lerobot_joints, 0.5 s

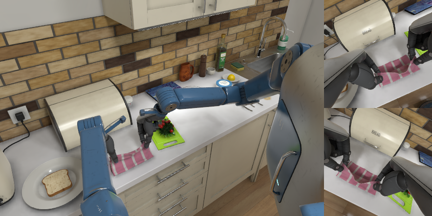R joints 10 49 -22 123 27 -90 86, 611 -345 987, 1 31 -95, 70 -68 -22, 0, tips 21 57 176, 23 76 178, 9 64 89, -15 62 79, -31 60 72. L joints 63 2 -76 67 64 -64 22, 726 -232 986, -33 -2 -94, -70 68 23, 0, tips 22 -56 175, 24 -76 176, 10 -64 89, -14 -61 80, -31 -59 72. Torso joints 567. Camera 370 439 1765, 16 -80 -58, -98 -19 -2
{"right_j1.pos": 9.6, "right_j2.pos": 48.5, "right_j3.pos": -21.6, "right_j4.pos": 123.2, "right_j5.pos": 27.1, "right_j6.pos": -90.3, "right_j7.pos": 86.3, "right_grip.pos": 0, "right_thumb_x.pos": 21.4, "right_thumb_y.pos": 56.9, "right_thumb_z.pos": 176.4, "right_index_x.pos": 23.4, "right_index_y.pos": 75.7, "right_index_z.pos": 177.7, "right_middle_x.pos": 9.3, "right_middle_y.pos": 64.0, "right_middle_z.pos": 88.8, "right_ring_x.pos": -14.7, "right_ring_y.pos": 61.6, "right_ring_z.pos": 79.0, "right_little_x.pos": -31.2, "right_little_y.pos": 59.6, "right_little_z.pos": 71.9, "left_j1.pos": 63.0, "left_j2.pos": 2.5, "left_j3.pos": -76.0, "left_j4.pos": 67.3, "left_j5.pos": 64.2, "left_j6.pos": -63.7, "left_j7.pos": 22.2, "left_grip.pos": 0, "left_thumb_x.pos": 21.8, "left_thumb_y.pos": -55.8, "left_thumb_z.pos": 175.3, "left_index_x.pos": 23.5, "left_index_y.pos": -75.6, "left_index_z.pos": 176.2, "left_middle_x.pos": 9.5, "left_middle_y.pos": -64.0, "left_middle_z.pos": 89.5, "left_ring_x.pos": -14.3, "left_ring_y.pos": -60.8, "left_ring_z.pos": 79.7, "left_little_x.pos": -31.2, "left_little_y.pos": -59.0, "left_little_z.pos": 72.4, "t1.pos": 567.1}

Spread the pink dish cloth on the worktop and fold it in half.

{"right_j1.pos": 11.5, "right_j2.pos": 48.3, "right_j3.pos": -20.1, "right_j4.pos": 115.1, "right_j5.pos": 35.8, "right_j6.pos": -87.3, "right_j7.pos": 82.0, "right_grip.pos": 0, "right_thumb_x.pos": 23.4, "right_thumb_y.pos": 78.4, "right_thumb_z.pos": 169.0, "right_index_x.pos": 26.7, "right_index_y.pos": 55.1, "right_index_z.pos": 170.0, "right_middle_x.pos": 9.2, "right_middle_y.pos": 64.0, "right_middle_z.pos": 89.1, "right_ring_x.pos": -14.3, "right_ring_y.pos": 61.4, "right_ring_z.pos": 79.3, "right_little_x.pos": -30.4, "right_little_y.pos": 59.5, "right_little_z.pos": 71.9, "left_j1.pos": 66.6, "left_j2.pos": -6.0, "left_j3.pos": -80.0, "left_j4.pos": 50.3, "left_j5.pos": 71.8, "left_j6.pos": -65.0, "left_j7.pos": 16.0, "left_grip.pos": 0, "left_thumb_x.pos": 23.8, "left_thumb_y.pos": -73.8, "left_thumb_z.pos": 168.7, "left_index_x.pos": 26.4, "left_index_y.pos": -59.9, "left_index_z.pos": 170.0, "left_middle_x.pos": 9.5, "left_middle_y.pos": -63.7, "left_middle_z.pos": 89.3, "left_ring_x.pos": -14.8, "left_ring_y.pos": -60.7, "left_ring_z.pos": 80.2, "left_little_x.pos": -30.6, "left_little_y.pos": -59.0, "left_little_z.pos": 72.5, "t1.pos": 567.4}
